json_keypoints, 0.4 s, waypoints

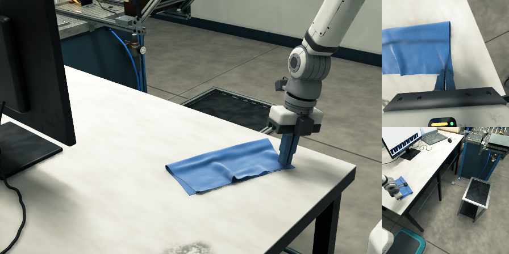R 424 39 21, 9 19 -98, -43 -88 -20, 2. Camera -68 900 616, 59 -66 -46, -76 -65 -3
{"arm": {"points": [413.6, 16.5, 138.4, 428.7, 48.6, 23.2, 419.1, 28.8, 18.6]}}

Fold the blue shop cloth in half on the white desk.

{"arm": {"points": [413.7, 16.3, 137.7, 431.0, 52.9, 23.6, 417.2, 24.3, 17.0]}}
